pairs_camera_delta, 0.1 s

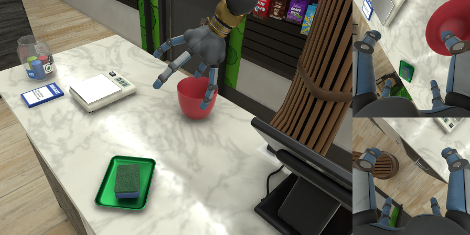R 35 -598 1231, -4 93 35, -63 -30 72, 195, tips 0 -110 179, 109 0 179, 0 109 179, -109 0 179. L 12 -119 859, -53 63 57, 56 -24 79, 195, tips 0 108 179, 109 0 179, 0 -110 179, -110 0 179. Camera 668, 0 -77 -64

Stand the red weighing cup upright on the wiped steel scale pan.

R: position x=+0 y=+0 z=+0 rotation rx=+0.0 ry=+0.0 rz=+0.1 thumb thumb_x=+0 thumb_y=+0 thumb_z=+0 index index_x=+0 index_y=+0 index_z=+0 middle middle_x=+0 middle_y=+0 middle_z=+0 ring ring_x=+0 ring_y=+0 ring_z=+0 | L: position x=+30 y=-26 z=+37 rotation rx=-2.8 ry=+5.6 rz=+3.3 thumb thumb_x=+0 thumb_y=+1 thumb_z=+0 index index_x=+0 index_y=+0 index_z=+0 middle middle_x=+0 middle_y=+0 middle_z=+0 ring ring_x=+0 ring_y=+0 ring_z=+0
